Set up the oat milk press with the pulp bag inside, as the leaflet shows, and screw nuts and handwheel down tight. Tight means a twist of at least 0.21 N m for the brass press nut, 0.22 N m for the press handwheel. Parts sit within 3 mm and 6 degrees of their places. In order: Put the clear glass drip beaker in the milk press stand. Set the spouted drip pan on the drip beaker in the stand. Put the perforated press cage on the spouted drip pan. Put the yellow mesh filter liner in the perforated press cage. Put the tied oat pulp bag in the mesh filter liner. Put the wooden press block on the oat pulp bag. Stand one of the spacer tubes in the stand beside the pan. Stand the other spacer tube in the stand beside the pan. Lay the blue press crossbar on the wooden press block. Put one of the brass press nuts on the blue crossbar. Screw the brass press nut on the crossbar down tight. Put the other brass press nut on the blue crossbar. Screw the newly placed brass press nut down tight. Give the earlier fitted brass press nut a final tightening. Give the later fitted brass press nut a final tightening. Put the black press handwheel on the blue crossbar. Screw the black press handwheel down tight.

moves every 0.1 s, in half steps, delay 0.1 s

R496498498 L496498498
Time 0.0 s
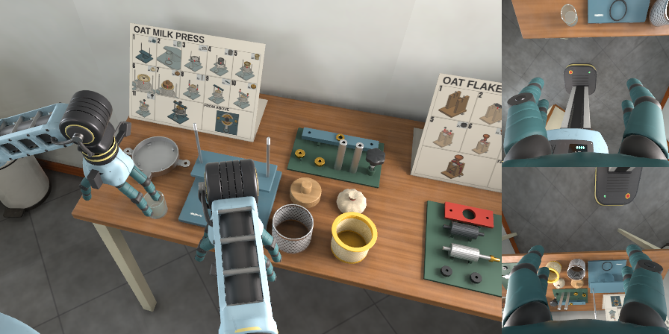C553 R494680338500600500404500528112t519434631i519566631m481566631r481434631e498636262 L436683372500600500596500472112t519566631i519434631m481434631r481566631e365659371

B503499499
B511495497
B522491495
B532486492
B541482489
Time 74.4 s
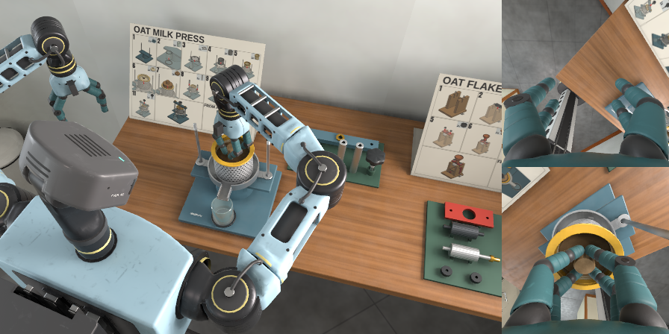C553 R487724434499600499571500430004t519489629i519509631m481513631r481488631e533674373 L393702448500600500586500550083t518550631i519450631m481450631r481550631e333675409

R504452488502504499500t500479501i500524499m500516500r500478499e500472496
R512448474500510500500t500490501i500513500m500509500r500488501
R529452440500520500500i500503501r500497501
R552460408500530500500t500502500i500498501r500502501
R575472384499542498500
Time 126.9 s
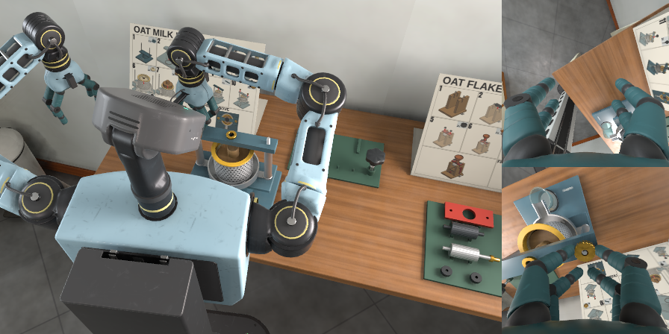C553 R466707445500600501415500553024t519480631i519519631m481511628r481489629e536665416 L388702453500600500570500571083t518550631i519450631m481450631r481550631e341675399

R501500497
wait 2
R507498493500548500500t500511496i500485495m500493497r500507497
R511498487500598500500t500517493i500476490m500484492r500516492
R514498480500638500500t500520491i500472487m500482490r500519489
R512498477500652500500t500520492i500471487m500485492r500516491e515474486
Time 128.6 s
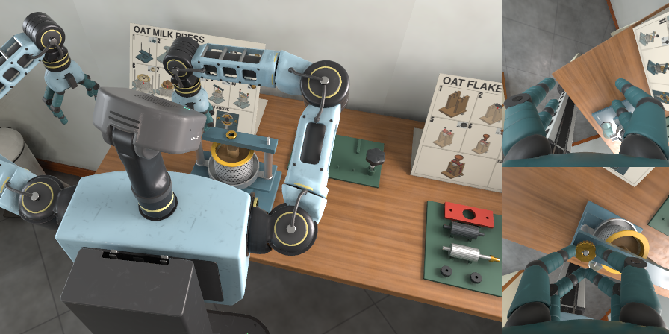C553 R463707437500600500600500495021t519482630i519519631m481505626r481494627e535650410 L388702453500600500570500571083t518550631i519450631m481450631r481550631e341675399

R480498505501656502500
R483498510501656502500e466464483
R485498514500656500500
R490498518500656500500
R495498519502656499500
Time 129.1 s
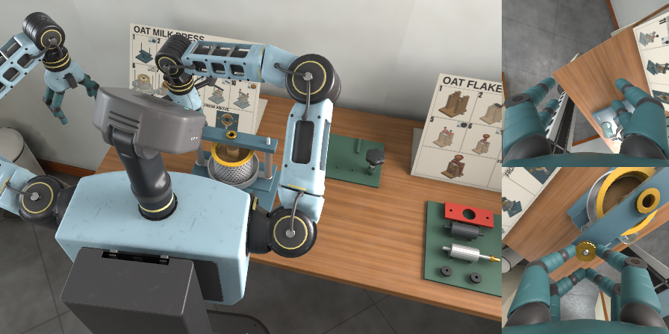C553 R459707439500600499540499408021t519482630i519519631m481505626r481494627e528643407 L388702453500600500570500571083t518550631i519450631m481450631r481550631e341675399

R498498520502656499500
R505498520502656499500
R509498518501656502500e473468474
R514498515503656501500
R517498513502656499500
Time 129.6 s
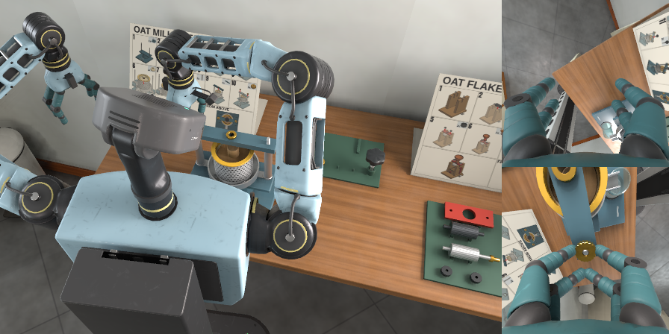C553 R460707444500600500435500424021t519481630i519519631m481505626r481494627e523636402 L388702453500600500570500571083t518550631i519450631m481450631r481550631e341675399

R520498509500656500500
R522498505500648500500
R517498501500606500500
R509498499500558500500
R503498498500522500500
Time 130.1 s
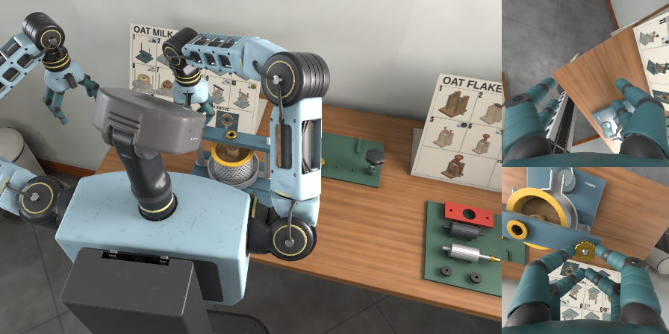C553 R463707445500600500400500502021t519481630i519519631m481505626r481494627e519631396 L388702452500600500570500571083t518550631i519450631m481450631r481550631e341675399

hold
hold
hold
Rt500510497i500485495m500493497r500507497
R499498498502490499500t500501500i500501500m500499500r500499500
R493498497502452499500t500498500i500502500m500502500r500498500
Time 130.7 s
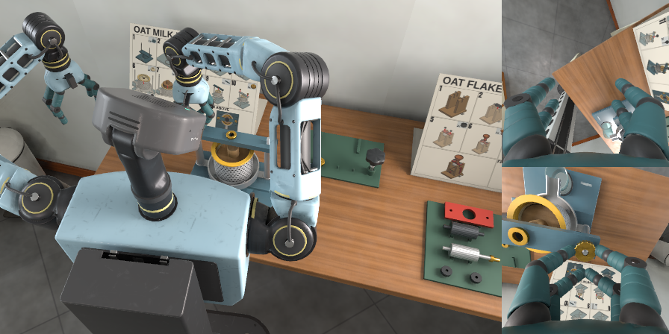C553 R464707445500600500400500505023t519480631i519519631m481506627r481493627e519631396 L388702452500600500570500571083t518550631i519450631m481450631r481550631e341675399

R488498496500406500500t500496500i500504500m500504500r500496500
R483500492500372500500t500494500i500507500m500512502r500489502
R484500489500358500500t500493500i500505500m500515503r500486503
R486500485500354500500t499495500m500514503r500487503e517528527
R489500481500354500500t499500500m500510503r500491502
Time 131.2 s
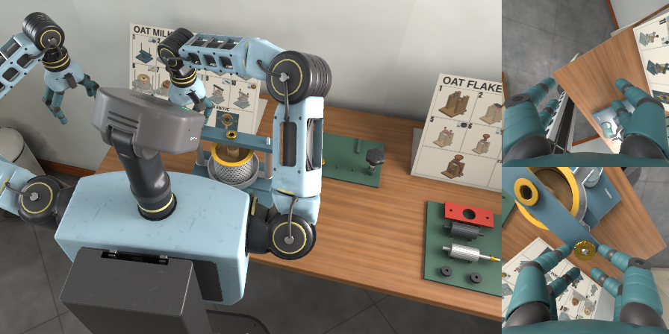C553 R460707444500600500428500431038t519472631i519526631m481519629r481480630e523636402 L388702453500600500570500571083t518550631i519450631m481450631r481550631e341675399

R491498477500354500500m500506502r500494501
R494498475500354500500t500502500
R500498477500354500500m500502500
R505500478500354500500
R510500478500354500500m500501500e528530518
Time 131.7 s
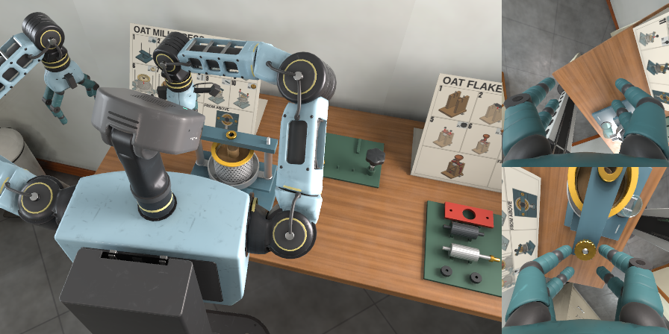C553 R459707440500600500524500403036t518474631i519526631m481525631r481475631e527642406 L388702453500600500570500571083t518550631i519450631m481450631r481550631e341675399

R513500478500354500500e528528516
R516500481500354500500e528530516
R518500484500354500500e528532516
R522500489500354500500e528536516
R524500493500354500500e527536514
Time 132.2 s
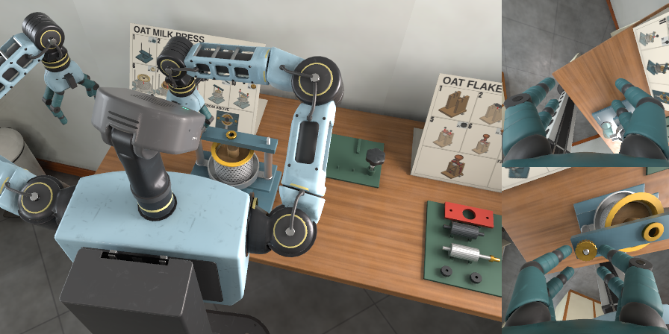C553 R462707437500600500596500472036t518474631i519526631m481526631r481474631e534648409 L388702452500600500570500571083t518550631i519450631m481450631r481550631e341675399

R525498499500352500500e525536515
R523498503500352500500e523536514
R520500506500352500500e516534514
R520500509500354500500
R516500514500354500500
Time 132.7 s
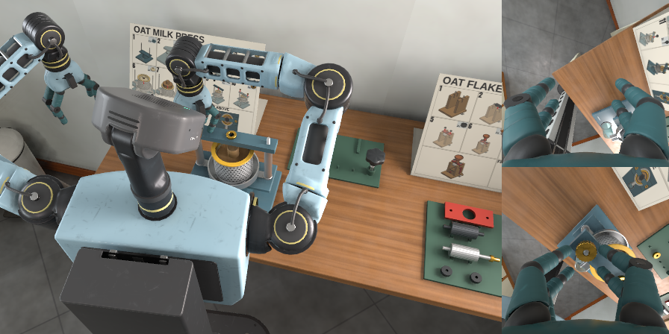C553 R466707438500600500572500569036t518474631i519526631m481526631r481474631e538655412 L388702452500600500570500571083t518550631i519450631m481450631r481550631e341675399

R512498516500354500500
R509500518500354500500
R504500518500354500500e494526513
R500500519500354500500e488522512
R496500516502360499500
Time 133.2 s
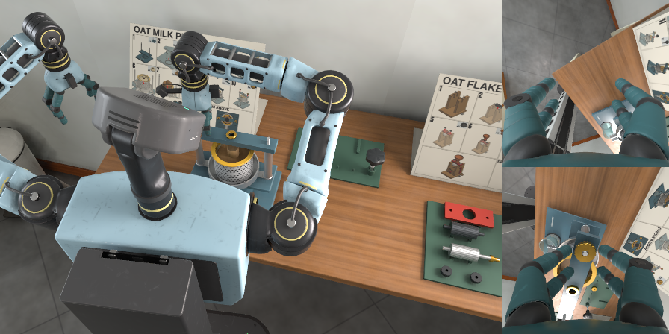C553 R467707442500600500477500597036t518474631i519526631m481526631r481474631e538662415 L388702453500600500570500571083t518550631i519450631m481450631r481550631e341675399

R496500512502400499500
R499500505502444499500
R500498500500480500500
hold
R502498496
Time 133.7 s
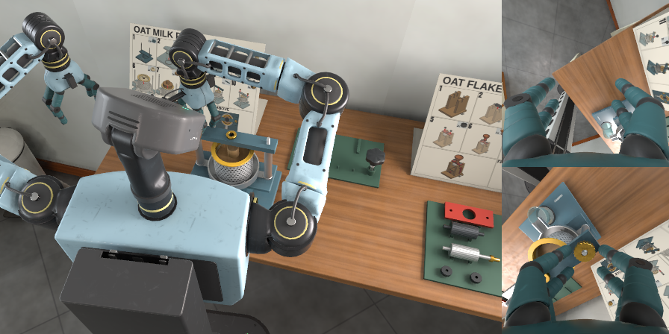C553 R467707444500600500437500577036t518474631i519526631m481526631r481474631e537664416 L388702452500600500570500571083t518550631i519450631m481450631r481550631e341675399

hold
Rt500512500i500488500m500488500r500511500
hold
R503500498500502500500t500503500i500497500m500497500r500503500
Rt500504497i500492496m500494497r500506497
R504500495500526500500t500511494i500481491m500485492r500515493
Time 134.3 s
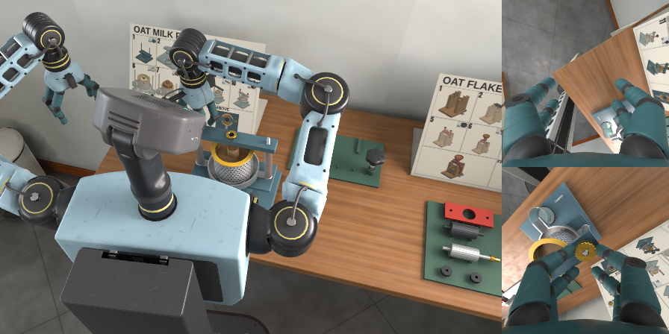C553 R467707443500600500437500578025t518480631i519521631m481517631r481482630e537664416 L388702452500600500570500571083t518550631i519450631m481450631r481550631e341675399

R507500489500570500500t500518492i500472486m500475487r500524488
R507498481500610500500i500474488m500481490r500519491
R507498477500634500500t500519493i500473488m500487494r500513494e510478489
R503498475500642500500e506470487
R499498475500646500500i500472487
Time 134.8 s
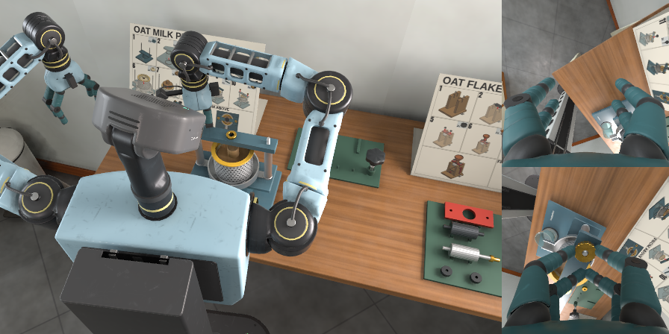C553 R468707441500600500502500600022t518481630i519519630m481505626r481494626e539660414 L388702453500600500570500571083t518550631i519450631m481450631r481550631e341675399

R495498477500648500500
R489498478501648502500
R487498482501648502500e488468488
R483498484501648502500e484466489
R482498490500648500500e478464487
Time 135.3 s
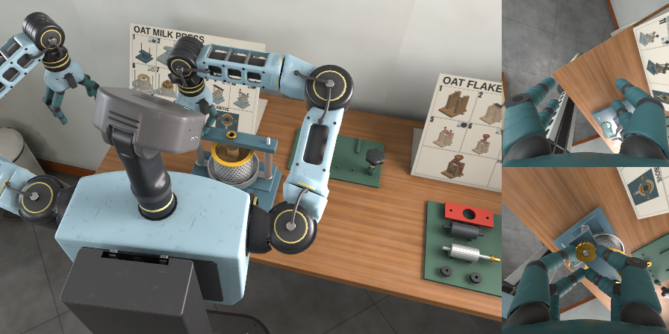C553 R465707437500600500588500548022t518482630i519519631m481505626r481494626e538654411 L388702453500600500570500571083t518550631i519450631m481450631r481550631e341675399

R480498494500646500500e475466490
R480498498500646500500e474468488
R480498503501646502500e471468487
R483498506501648502500e471468487
R485498509501648502500e470468485
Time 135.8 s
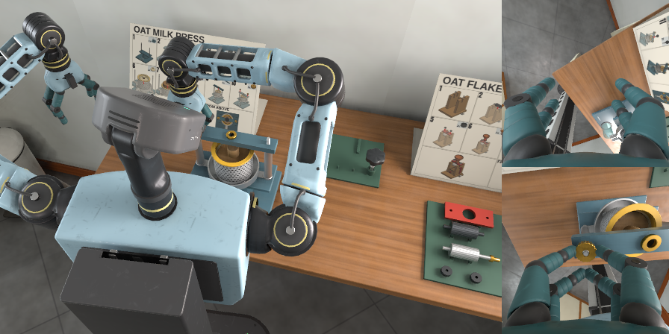C553 R461707437500600500585500448022t518482630i519519631m481505626r481494626e532647409 L388702453500600500570500571083t518550631i519450631m481450631r481550631e341675399

R487498513501648502500
R490498515500646500500
R494498518500646500500
R500498519500646500500
R504498518502646499500e473470479
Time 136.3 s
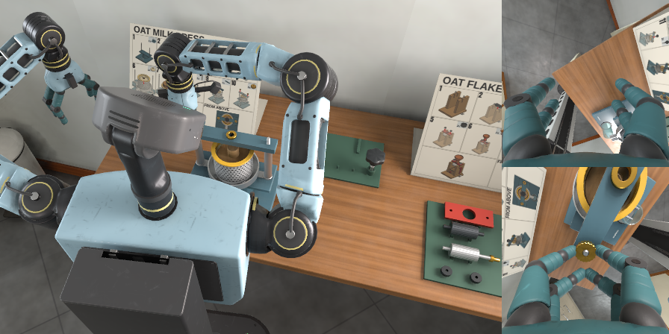C553 R459707441500600500498500400022t518482630i519519631m481505626r481494626e526641406 L388702453500600500570500571083t518550631i519450631m481450631r481550631e341675399

R508498516502646499500e474468476
R512498516502648499500e476468472
R516498514503648501500e479470473
R520498509501648502500e480470470
R522498505500646500500
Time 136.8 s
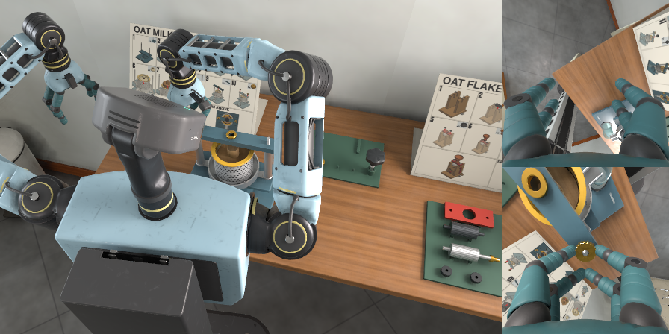C553 R461707445500600500412500452022t518481630i519519631m481505626r481494626e522635400 L388702452500600500570500571083t518550631i519450631m481450631r481550631e341675399

R518498503500622500500
R512498500500578500500
R506498499
hold
hold
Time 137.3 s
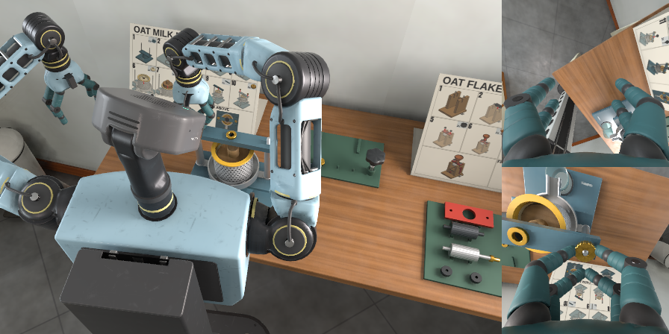C553 R464707445500600500400500505022t518481630i519519631m481505626r481494626e520631396 L388702452500600500570500571083t518550631i519450631m481450631r481550631e341675399

hold
Rt500514495i500478490m500490495r500510495
R499498498500490500500t500505499i500492498m500497499r500503499
R493498497500452500500t500499500i500501500m500501500r500499500
R488498496500408500500t500497500i500503500m500503500r500497500
R484500493500374500500t500496500i500505500m500505500r500495500
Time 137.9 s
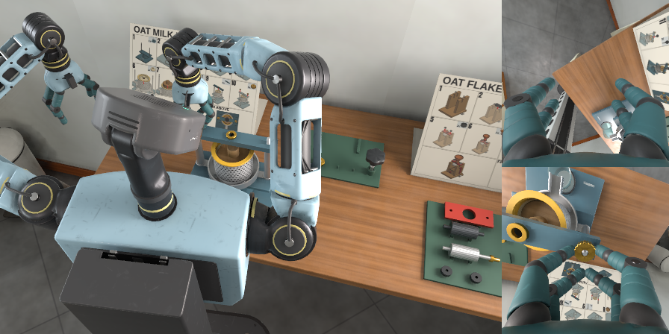C553 R463707445500600500401500484026t518478631i519521631m481507627r481492627e521633398 L388702452500600500570500571083t518550631i519450631m481450631r481550631e341675399

R484500489500358500500t500494500i500507500m500513503r500488503
R486500485500354500500t500494500i500505500m500515504r500486504
R489500481500352500500t500498500i500502500m500513503r500487503
R492500479501354502500m500509502
R495498477501354502500r500495501e520528521
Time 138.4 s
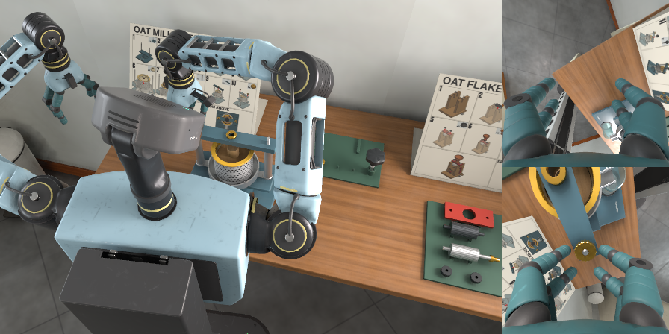C553 R459707443500600500462500407037t518473631i519526631m481523630r481477630e525639404 L388702453500600500570500571083t518550631i519450631m481450631r481550631e341675399

R499498475501354502500m500503501e520526518
R503498475500354500500e522526517
R509500476500354500500e526530519
R513500478500354500500m500501500r500499500e528532518
R517500482500352500500e529534517
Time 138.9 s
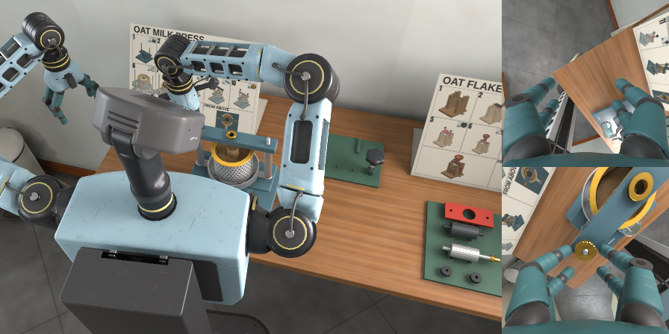C553 R460707438500600500561500421037t518473631i519526631m481525631r481475631e530645408 L388702452500600500570500571083t518550631i519450631m481450631r481550631e341675399

R519498486500352500500e528534516
R522498489500352500500e527534514
R524500493500354500500
R524500497500354500500
R523500503500354500500
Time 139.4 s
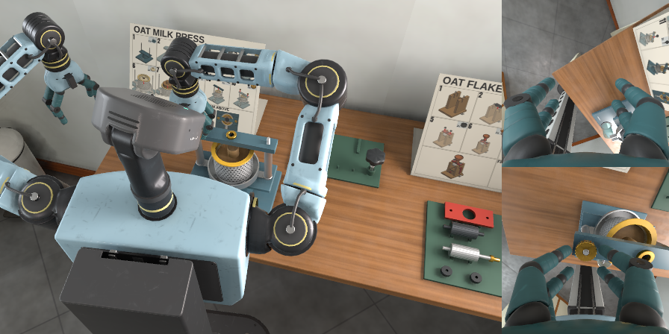C553 R464707436500600500599500514037t518473631i519526631m481526631r481474631e536652411 L388702452500600500570500571083t518550631i519450631m481450631r481550631e341675399

R520500506500354500500
R519500512500354500500e513530511
R516500514500352500500
R512500516500352500500
R508498516500352500500
